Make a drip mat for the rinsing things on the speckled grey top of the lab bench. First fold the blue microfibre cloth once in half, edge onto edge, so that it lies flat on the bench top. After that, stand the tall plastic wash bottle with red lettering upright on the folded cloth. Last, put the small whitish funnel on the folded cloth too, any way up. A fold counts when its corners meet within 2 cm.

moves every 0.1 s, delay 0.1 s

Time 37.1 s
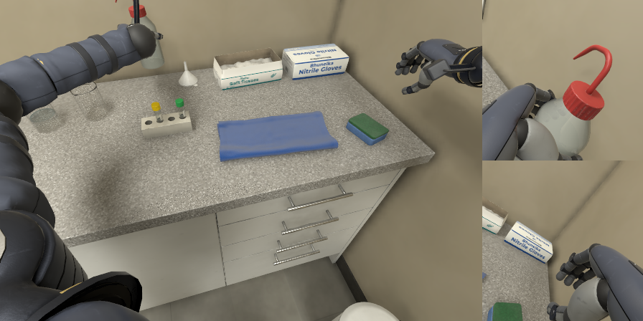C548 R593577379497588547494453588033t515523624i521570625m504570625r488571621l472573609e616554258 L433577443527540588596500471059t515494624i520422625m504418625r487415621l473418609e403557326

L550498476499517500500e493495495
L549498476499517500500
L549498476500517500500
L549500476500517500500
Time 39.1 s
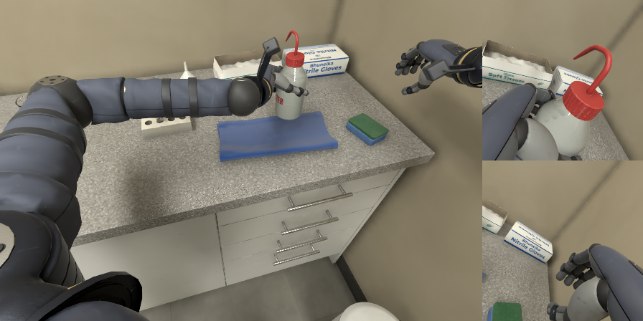C548 R593577379497588547494453588033t515523624i521570625m504570625r488571621l472573609e616555258 L538589393587541529531500405059t515494624i520422625m504418625r487415622l473418609e426566338

L513520493500502500500
L506515496
L501513498
L499508499e501508498
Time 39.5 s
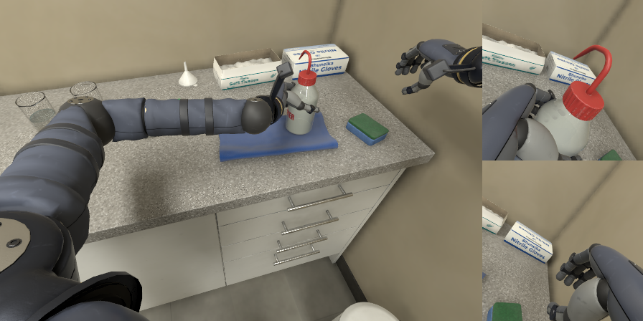C548 R593577379497588547494453588033t515523624i521570625m504570625r488571621l472573609e616554258 L544599390588541525528500404059t515494624i520422625m504418625r487415622l473418609e431575338

Le500506498
hold
hold
L500500499t500478499i500513499m501508499r500504500l500502500
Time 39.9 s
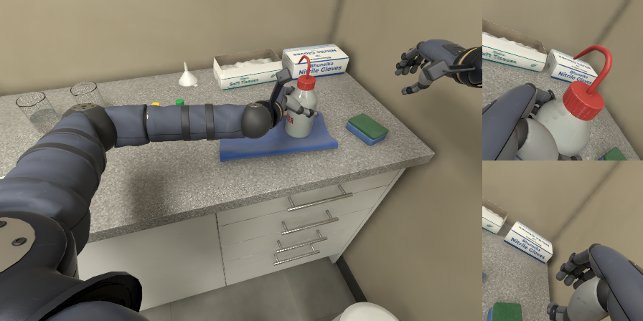C548 R593577379497588547494453588033t515523624i521570625m504570625r488571621l472573609e616555258 L544601390588540525528500404059t515494624i520422625m504418625r487415622l473418609e432578337

Lt500493500i500504500m500503500r500501500l500501500
Lt500501500i500499500m500499500r500499500l500499500
Lt500502500i500498500m500498500r500498500l501499500
Lt500502500i500497500m500497500r500496500l501496500
L500500500t500503500i500496500m500496500r500495500l501498500
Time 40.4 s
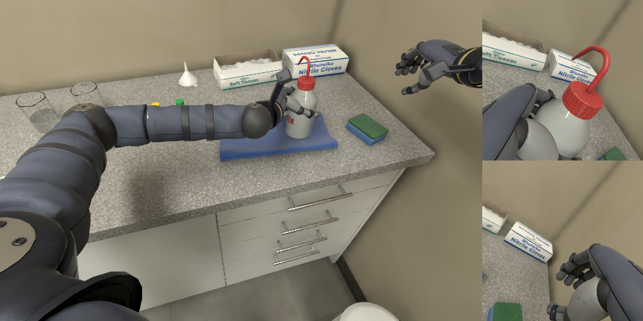C548 R593577379497588547494453588033t515523624i521570625m504570625r488571621l472573609e616555258 L544601390588540525528500404064t515497624i521419625m504416626r487413622l473416609e432578337

Lt500510500i500484500m500487500r500489500l500489498
Lt500512500i500483500m500485500r500489500l500488497
Lt500508500i500487500r501491500
Lt500502500l499494497
